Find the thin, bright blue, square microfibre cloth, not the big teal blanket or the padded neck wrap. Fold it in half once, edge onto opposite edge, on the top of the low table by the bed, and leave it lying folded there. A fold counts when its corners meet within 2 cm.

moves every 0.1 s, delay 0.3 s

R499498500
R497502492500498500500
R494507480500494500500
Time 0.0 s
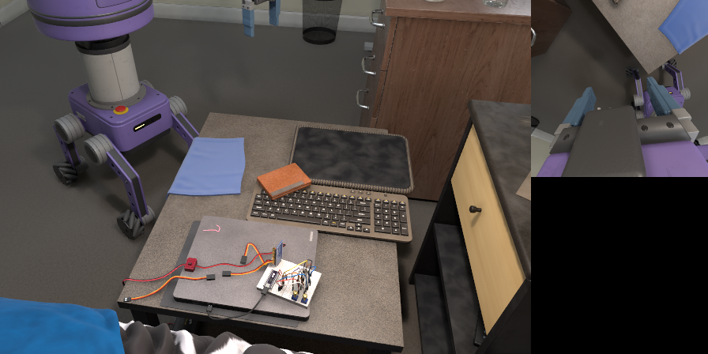C541 R494620538500600500435500424094e479499547

R491513466500489500500
R489517456500486499500
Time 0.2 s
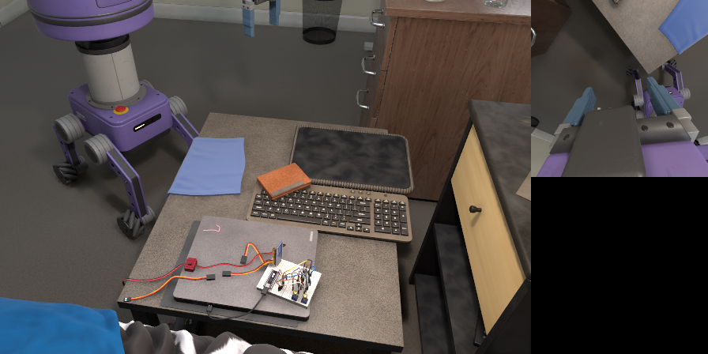C541 R494620538499600500435500424094e479499547

R487520451500485499500
R487521449499484499500
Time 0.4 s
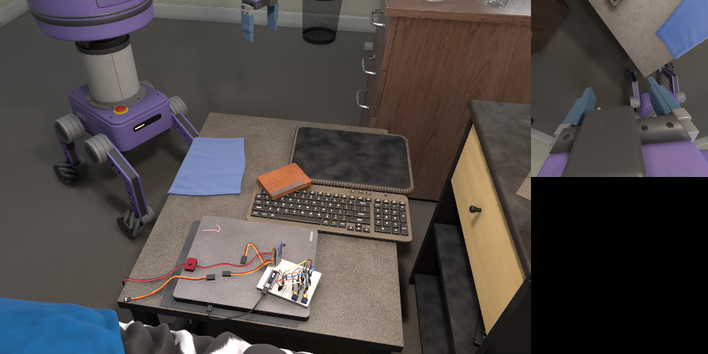C541 R492623532499600500440500420094e479501543

R489521449499484499500
R489522450499484500500
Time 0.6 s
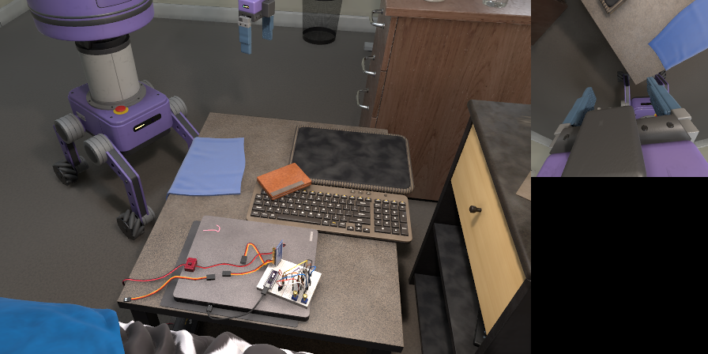C541 R490627522499600501449500414094e478504533

R487524452499485500500
R489525453499485499500
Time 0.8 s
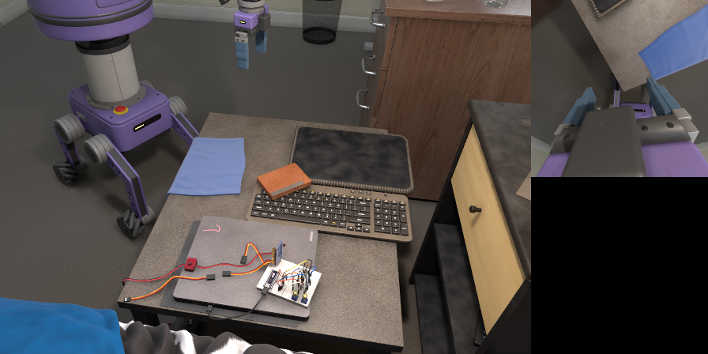C541 R487632512500600500460500409094e475509522

R489530456499486499500
R490535459499487499500
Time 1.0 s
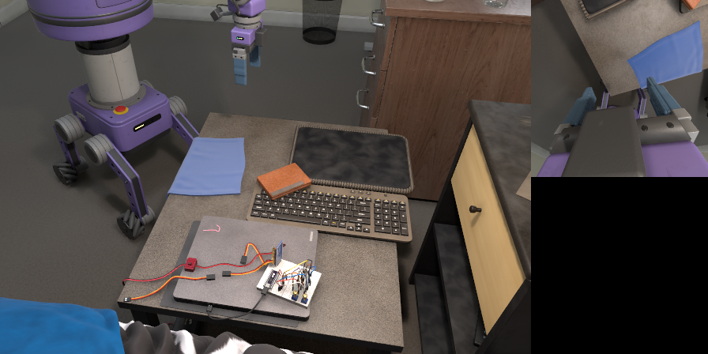C541 R484637501499600501471500404094e473514512

R492534466499489499500
R493529474499492499500
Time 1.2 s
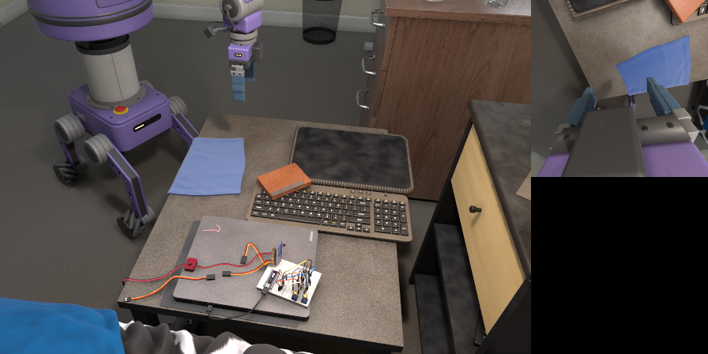C541 R482644491499600501481500402094e470520502

R495522481499494499500
R497515486499496499500
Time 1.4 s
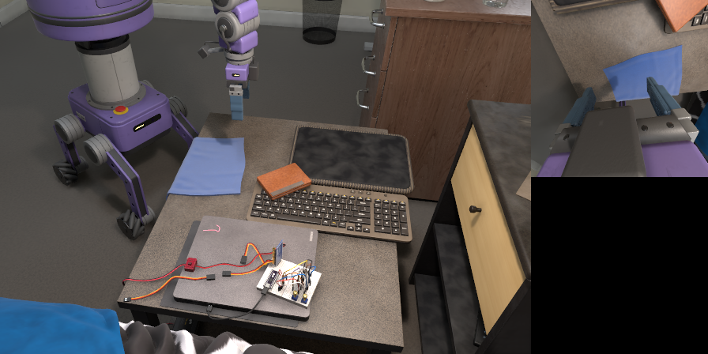C541 R480652483499600501490501400094e467528495

R499508492499497499500
R499503498
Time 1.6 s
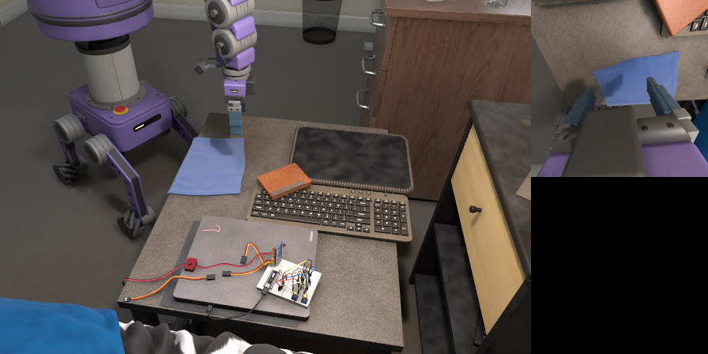C541 R478658478499600501496501400094e464536490

hold
hold
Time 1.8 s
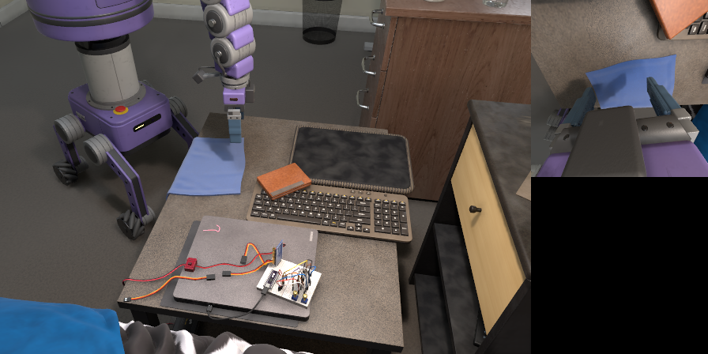C541 R478661475500600500499500400094e463540487

hold
hold
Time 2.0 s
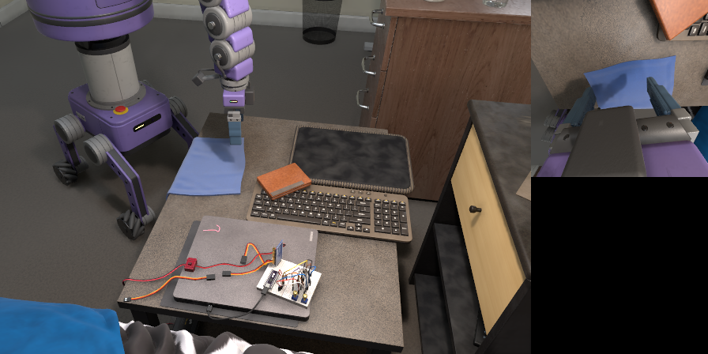C541 R478661475500600500499500400094e462541487

R499498500
R499497500
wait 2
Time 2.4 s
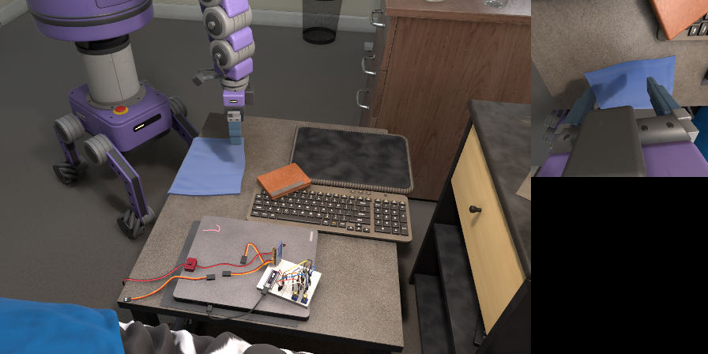C541 R478661475500600500499500400094e462541487

R498500501
R492508501
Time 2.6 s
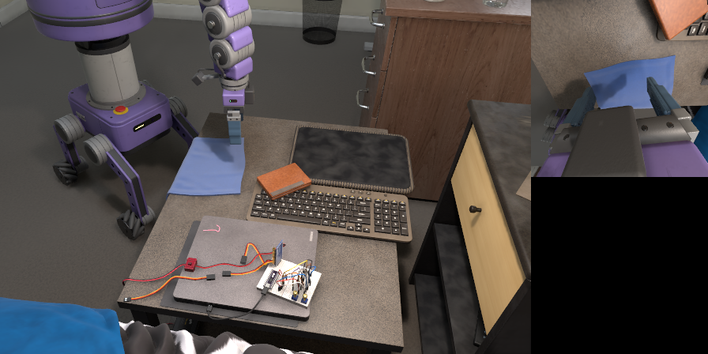C541 R478661475500600500499500400094e462541487

R485518501501499500500
R482527501
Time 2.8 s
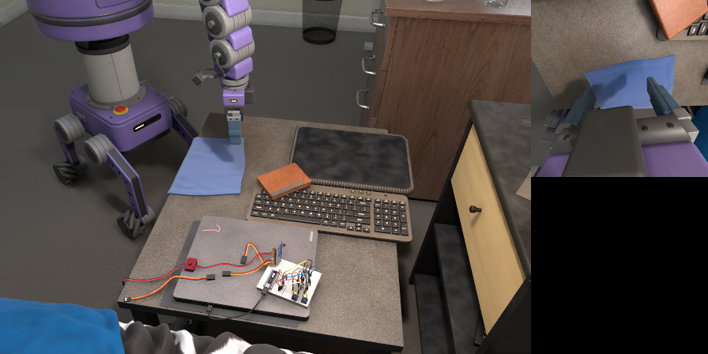C541 R478661475500600500499500400094e462540487

R483531501
R488528501
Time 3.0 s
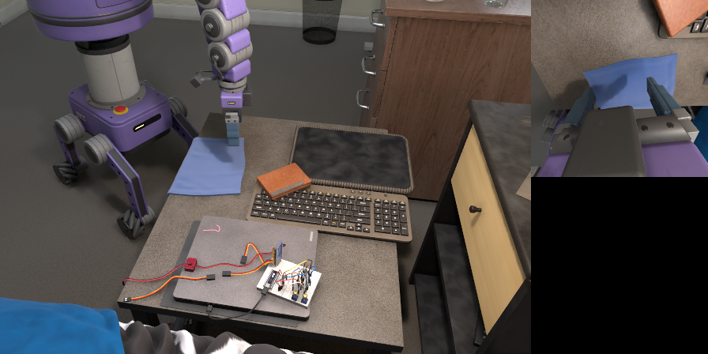C541 R476664475500600500500500400094e462542487

R495521500
R500513499
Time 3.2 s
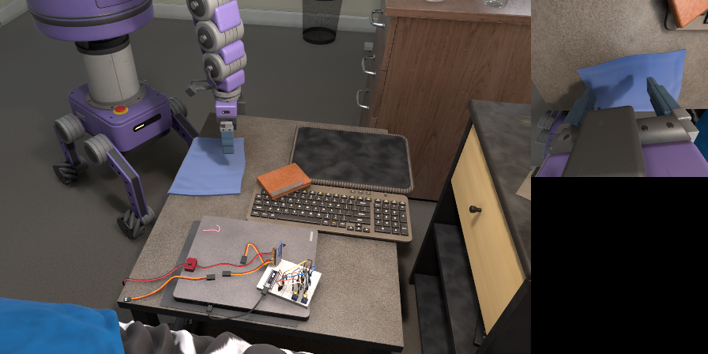C541 R472670475500600501500501400094e459547485

R499508501
R499503501
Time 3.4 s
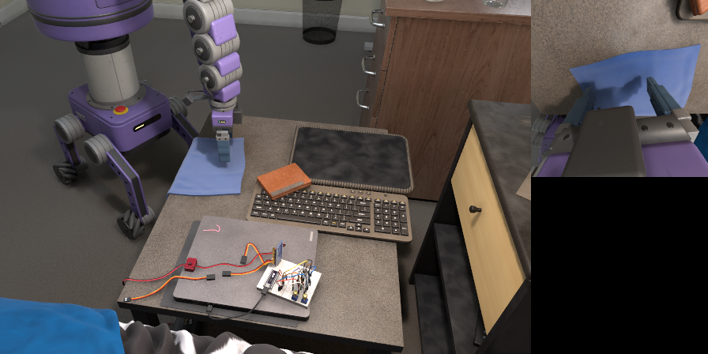C541 R470676476500600501500501400094e458554485

hold
hold
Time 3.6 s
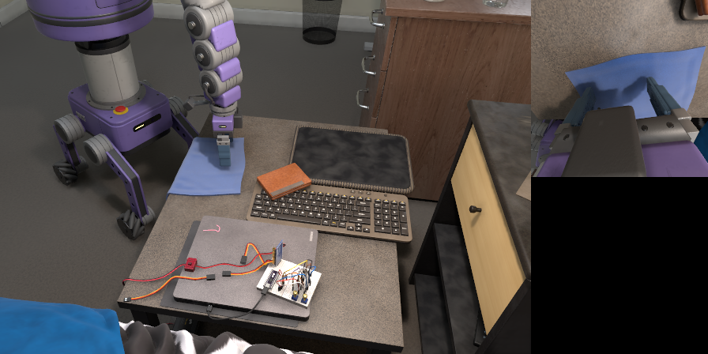C541 R470679475500600501500501400094e457557485

R499499500
hold
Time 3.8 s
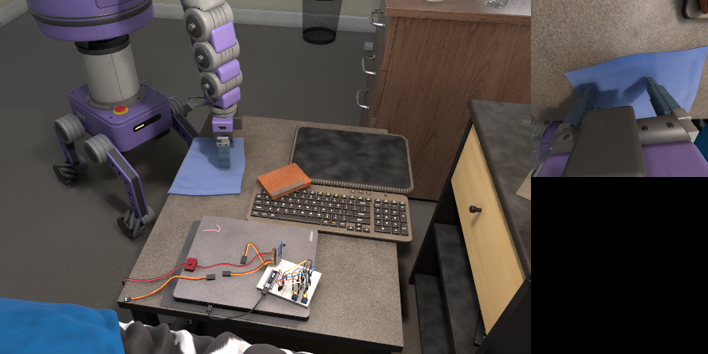C541 R470680475500600501500501400094e457559485

R499501500
R500503501
R500504501
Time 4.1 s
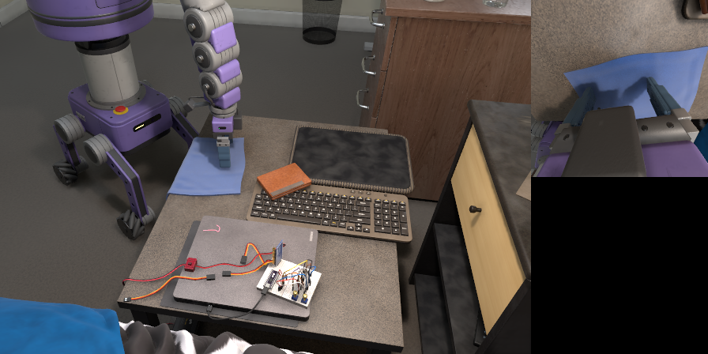C541 R470680475500600501500501400094e457559485

R500504500
R500504500
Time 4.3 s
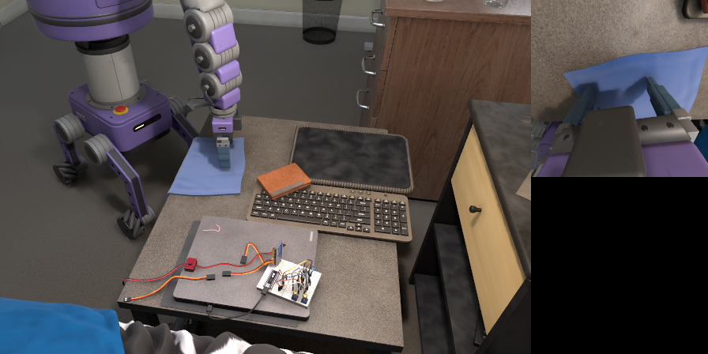C541 R470681475500600501500501400094e457559485

R500504500
R500504500
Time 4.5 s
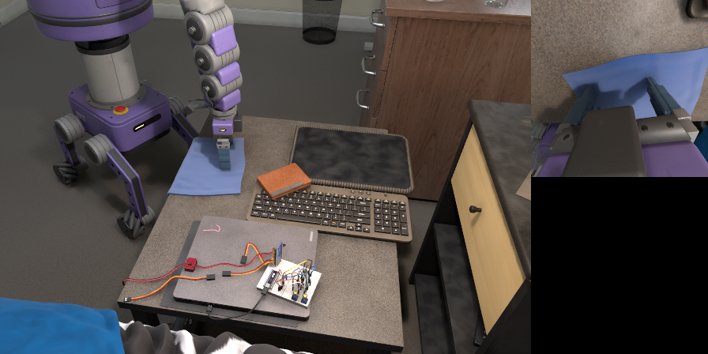C541 R470682476500600501500501400094e457560486

R500499500
hold
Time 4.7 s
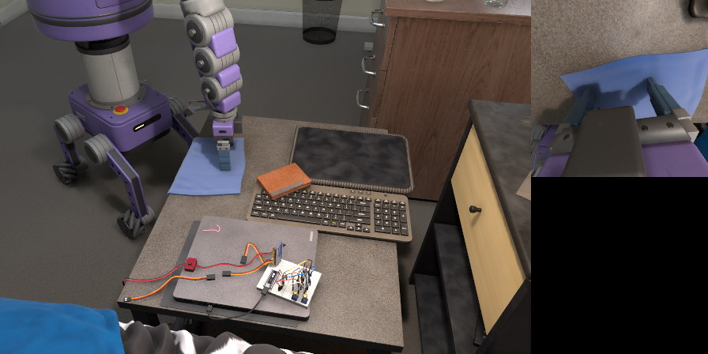C541 R470683476500600501500501400094e457562486

hold
hold
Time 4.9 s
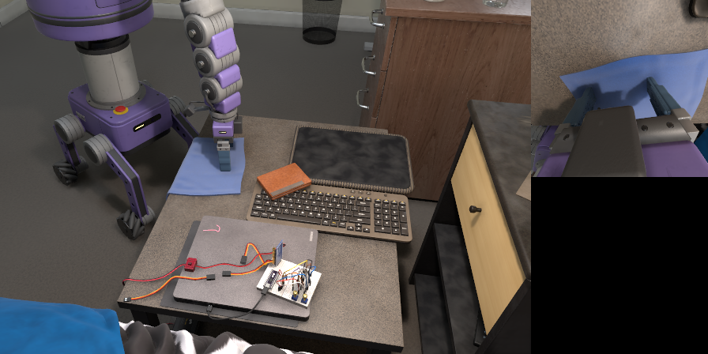C541 R470683476500600501500501400094e457562486

hold
hold
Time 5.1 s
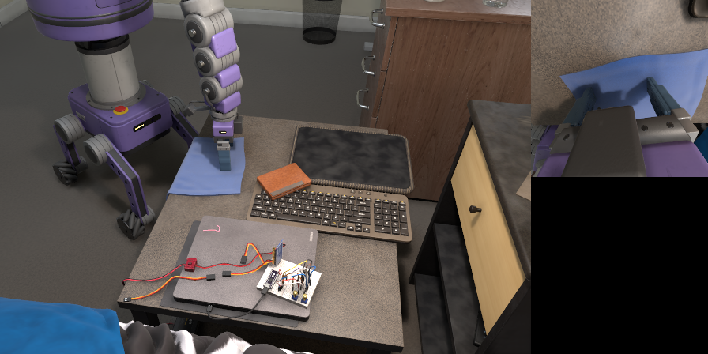C541 R470683475500600501500501400094e457562486

R507499510500502500500
R514499519500505500500
R518499523500505500500
R519499522500505500500
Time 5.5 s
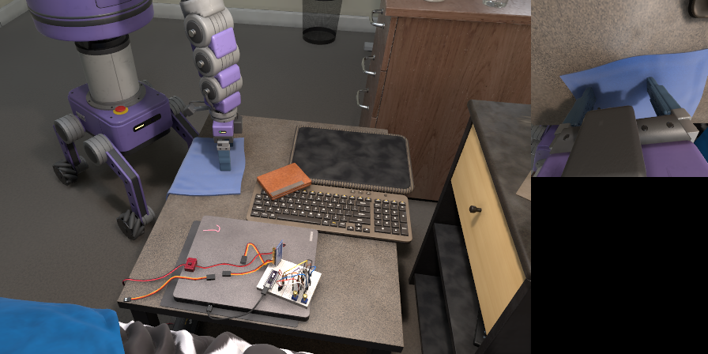C541 R470683475500600501500501400094e457562486

R520500522500505499500
R520499520500505499500
